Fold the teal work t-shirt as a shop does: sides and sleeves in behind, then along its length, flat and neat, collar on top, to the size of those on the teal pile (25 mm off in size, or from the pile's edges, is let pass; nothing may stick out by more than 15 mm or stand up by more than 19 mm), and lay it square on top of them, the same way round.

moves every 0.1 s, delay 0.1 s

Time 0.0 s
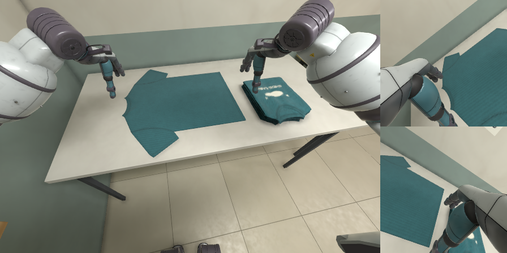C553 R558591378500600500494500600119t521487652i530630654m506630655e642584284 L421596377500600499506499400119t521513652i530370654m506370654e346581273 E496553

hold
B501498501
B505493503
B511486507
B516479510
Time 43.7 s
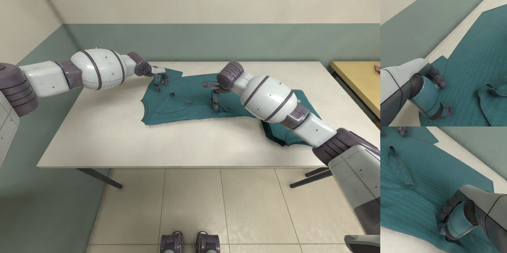C556 R531655384499596471502529596010t521543653i530573654m506573655e614605293 L452657431501600502458503409049t521476654i530407655m506407654e379564318 E500556

R494501494 L495503497
R493502493499501500500e496506498 L495503497500501500500
R493502493m500500499 L494503496t499502500
R492502492500501500500 L494503496500501500500
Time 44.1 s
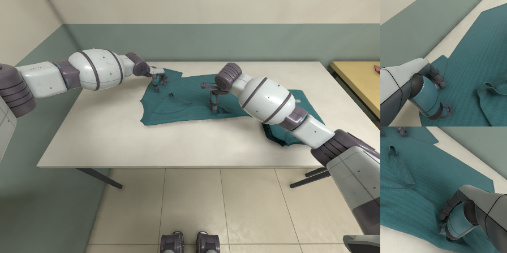C556 R529655381499596471503529596010t521543653i530572655m506573655e613607293 L450657430501600502457502410048t521476654i530407655m506407654e377564317 E500556

R491502492500502500500i500502500 L494503496500502500500
R490501491 L493502495t499503499
R490501491499501500500 L492502495500502500500
R490501490m500501501 L491502495
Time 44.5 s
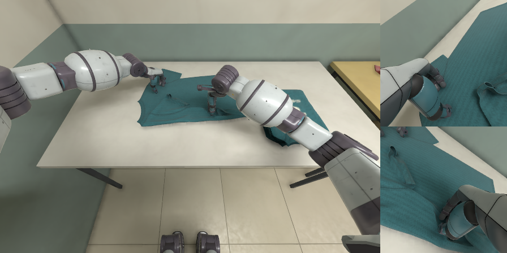C556 R525655377498596471505529596010t521543653i530573655m506573654e612608292 L447657428501600502454502411049t521477653i530407655m506407654e374564315 E500556

R489502489500502500500 L492502495500502499500t500503500
R489502489500502500500 L493502495
R489502489499502500500 L492502495500502500500t500502501
R489502489499502500500 L491502494500502500500
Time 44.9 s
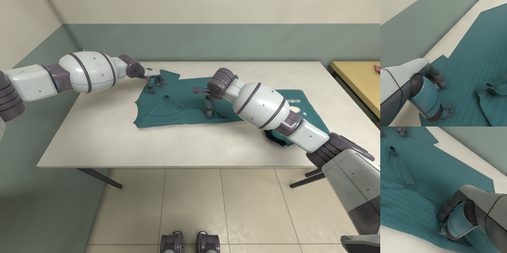C556 R520655373497596471508529595010t521543653i530573655m506574655e611610292 L444658426501600502452502412050t522478653i530407655m506407654e371564313 E500556

R488502489 L491502494500502500500
R488501489500501500500 L491502494500502500500
R488501489500502499500m501500500 L491502494500502500500
R488502489499502500500 L491502494500502500500e493497495
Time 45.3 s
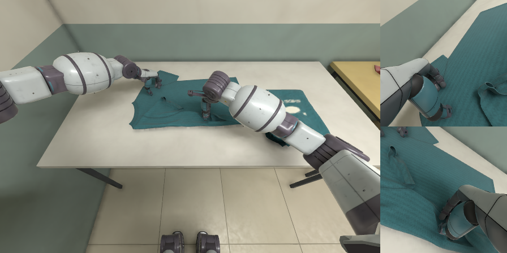C556 R515655368497596472511528595010t521543653i530573655m506574655e609612292 L440657423501600502450502414050t522478653i530407655m506407654e368563311 E500556

R488502489499502500500 L492502495500502500500e494497495
R489502489 L492502495500502500500e494499494
R489502490500501500500 L492502494500502500500e493500494
R489502490499502500500m499500500 L491502494t499501500e493500494
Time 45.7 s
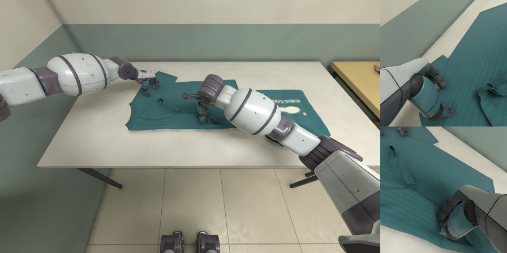C556 R511655364496596472513528595010t521543653i530573655m507574655e606614292 L437658421501600502447502415050t522478653i530407655m506407654e365563309 E500556

R489502490499502500500e496500503 L492502495500502499500e493500494
R489501491i501502501e498495505 L493502496
R491502491500501500500e499495506 L493502496500501500500t499501501
R491502492499501500500 L494502496500502500500
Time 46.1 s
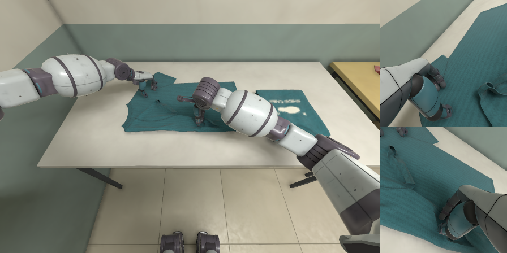C556 R506655360495596472515528595010t521543653i530573655m506573654e606613294 L434658419501600502445502416050t521477653i530407655m506407654e363562307 E500556

R492502492499501500500 L494502496
R492502493499501500500e497499502 L494502497501501500500
R493502494e499495505 L495503497
R495502495500501500500i500502500e500493506 L496503497500501500500
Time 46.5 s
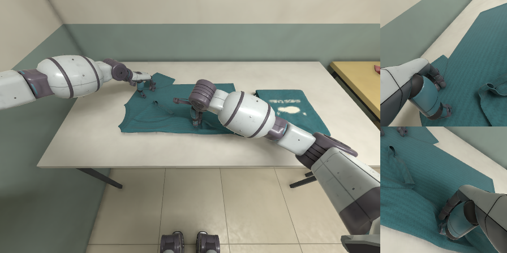C556 R503655357495596471516529594010t521543653i530573655m506573654e604612295 L432657418501600502444503417049t521477654i530407655m506407654e361562305 E500556

R496502496e501494505 L496503497t499502499
Ri499502500e500496504 Lt499503499
R499502499499500500500
hold
